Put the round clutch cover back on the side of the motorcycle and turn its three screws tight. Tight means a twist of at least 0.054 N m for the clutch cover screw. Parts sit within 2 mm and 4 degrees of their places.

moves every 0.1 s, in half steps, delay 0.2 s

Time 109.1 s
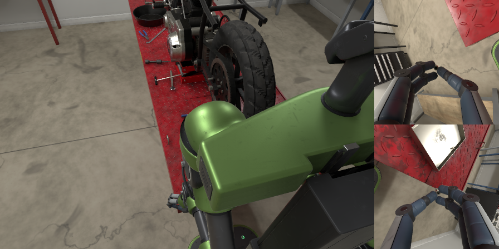C549 R628764400538576552545435561000t500493644i512512647m488504644e641695301 L489765361441577525571564470000t500509645i512488646m488495644e534694272

B502537499
B502528499
B501518499
B501509499
B501506500
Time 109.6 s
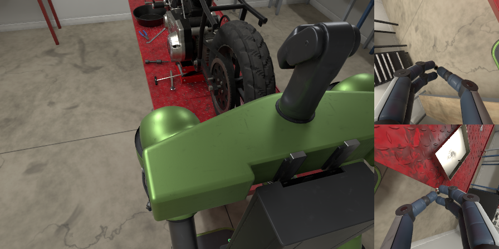C549 R609764396539576552546435561000t500493644i512512647m488504644e619695296 L469765358441577526571564470000t500509645i512488646m488495644e511694267

B502510500
B503518500
B504527500
B505536501
B506544501
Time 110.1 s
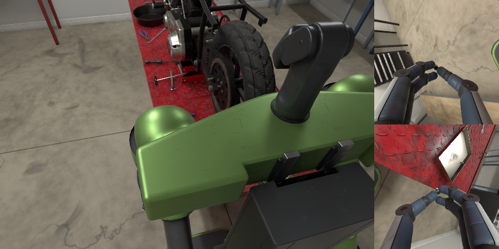C549 R604765396538577552546436561000t500493644i512512647m488504644e613695296 L464764358441576526570565470000t500509645i512488646m488495644e506694267

L495502502 B508550500
B509555500
B509561500
B510565500
B511569500
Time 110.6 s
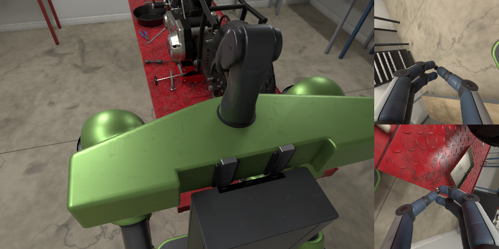C549 R576764392538576552546435561000t500493644i512512647m488504644e584695293 L435764354441576526570564470000t500509645i512488646m488495644e476695263

B511571501
B511573501
B511573500
B511572500
B511571500
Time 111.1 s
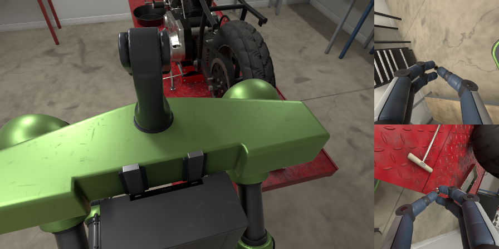C549 R542764389538576552546435561000t500493644i512512647m488504644e555695289 L402765351441577526570564470000t500509645i512488646m488495644e447695260

B511568500
B510565500
B509560501
B508555501
B507548500
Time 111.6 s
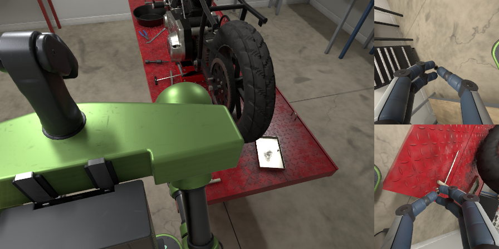C549 R506764385539576552545435561000t500493644i512512647m488504644e519695286 L366765347441577526570564470000t500509645i512488646m488495644e411695256

B506542500
B506534500
B505526500
B503518500
B501510500
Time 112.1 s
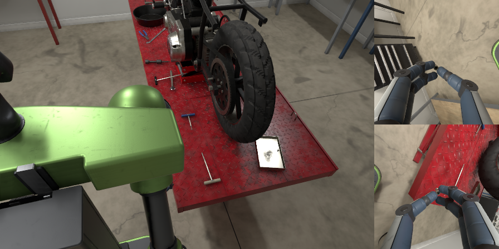C549 R484764382539576552545435561000t500493644i512512647m488504644e494695283 L344765344441577526571564470000t500509645i512488646m488495644e387695254

B502505498
B505506492
B511513483
B518520474
B524528466
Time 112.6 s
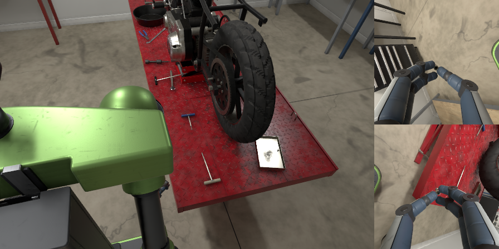C549 R481764382539576552547435560000t500493644i512512647m488504644e488695282 L340764346441576527570565469000t500509645i512488646m488495644e381695254

B529534458
B534539451
B539543445
B542547440
B545550435
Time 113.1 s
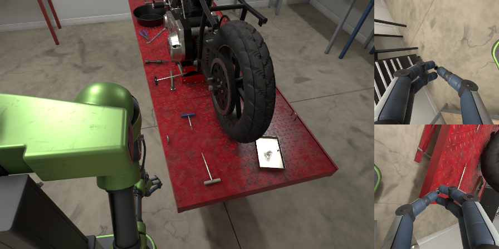C549 R471764384546576546554435553000t500493644i512512647m488504644e468695284 L327764368446577534565564459000t500509645i512488646m488495644e357695269

B548552432
B550554430
B550554429
B550554429
B549553430
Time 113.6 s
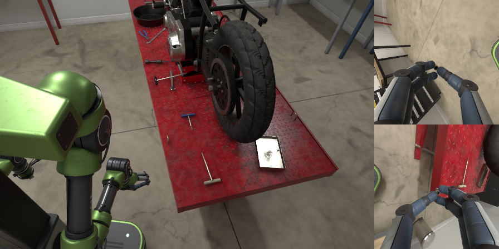C549 R455764390556576532566435537000t500493644i512512647m488504644e423695295 L312765412457577547552564444000t500509645i512488646m488495644e313695312

B548552433
B545549437
B541546441
B536541447
B532536453
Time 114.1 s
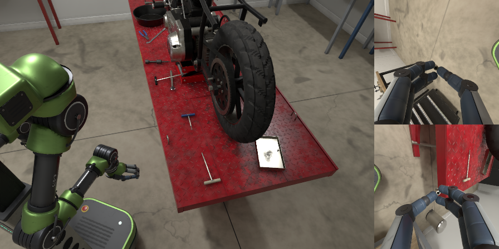C549 R444764398562576519573435522000t500493644i512512647m488504644e396695310 L309765450468577555539564434000t500509645i512488646m488495644e291695348

B527531461
B522525468
B515519477
B509511486
B504505494
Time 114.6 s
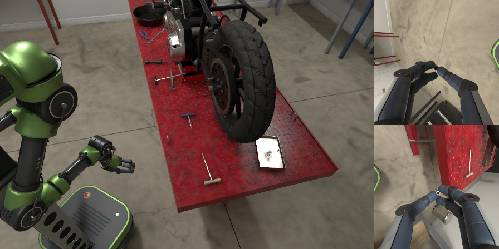C549 R438764404564576510575435511000t500493644i512512647m488504644e375695326 L312765476476577560529564429000t500509645i512488646m488495644e278695380

B502504497
B503508495
B506515490
B508522486
B511528482
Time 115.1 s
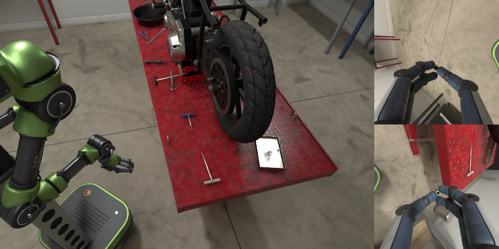C549 R437764405564576508576435509000t500493644i512512647m488504644e371695330 L313764480478576561527565429000t500509645i512488646m488495644e276695387

B513533479
R499500502 B516538475
B517543471
B520548468
B521552465
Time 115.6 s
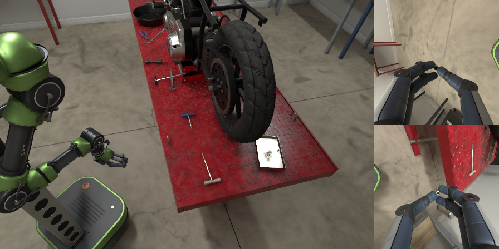C549 R427764413565576503576435504000t500493644i512512647m488504644e357695341 L308764497482576562521564427000t500509645i512488646m488495644e266695404

B523557462
B525560460
B527563458
B528566456
B529568454
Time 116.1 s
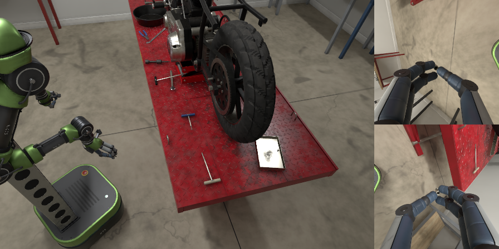C549 R409764429564576494576435492000t500493644i512512647m488504644e328695370 L304764529492576564510564424000t500509645i512488646m488495644e248695447

B530570453
B530571453
B530572453
B530571452
B531571452
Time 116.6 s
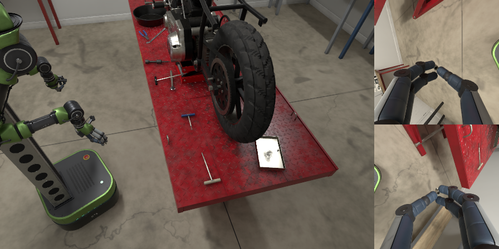C549 R394764448563576484574435481000t500493644i512512647m488504644e308695398 L306764563501577564499564423000t500509645i512488646m488495644e239695485

B530570453
B529569454
B528567455
B527565457
B526561459
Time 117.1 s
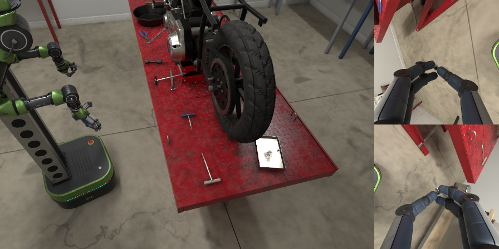C549 R380764474559576473569435468000t500493644i512512647m488504644e284695445 L314765603513577563485564425000t500509645i512488646m488495644e234695544

B524558461
B523554464
B521550467
B519545470
B516540473
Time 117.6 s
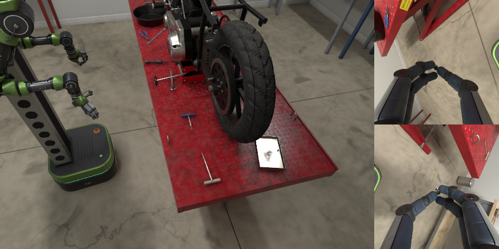C549 R373764493555576466565435460000t500493644i512512647m488504644e275695473 L324765630521577561476564427000t500509645i512488646m488495644e236695577

B514535477
B511530480
B509524484
B507518488
B505512493
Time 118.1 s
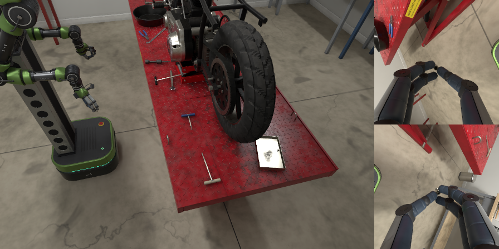C549 R370764506552576461561435454000t500493644i512512647m488504644e270695497 L333765647526577559469564430000t500509645i512488646m488495644e241695604

B502506496
hold
hold
hold
hold
